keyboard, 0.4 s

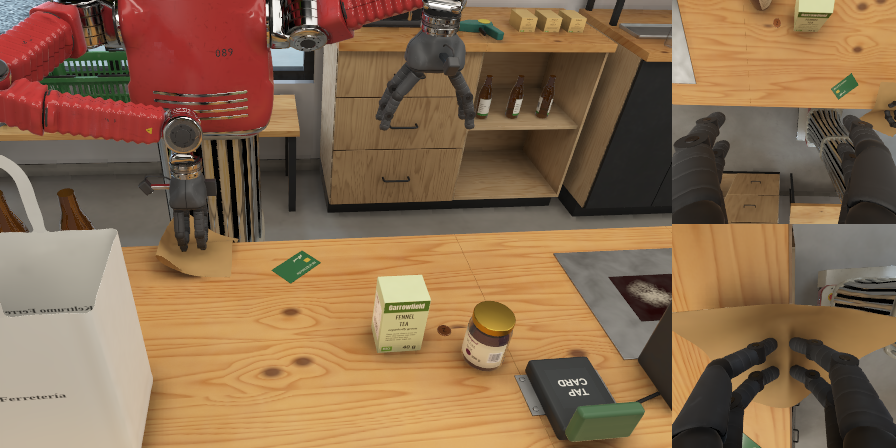R -253 719 872, 2 99 -15, -12 15 98, 12, tips 19 -14 146, 18 14 147, -18 14 147, -18 -14 145. L 175 422 871, 0 100 0, -99 0 -12, 126, tips 18 74 147, 18 -74 147, -18 -74 147, -18 74 147. Camera 730, 3 60 80, 100 -5 0

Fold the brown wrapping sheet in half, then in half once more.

R> d2 r3 s18 i7 j1
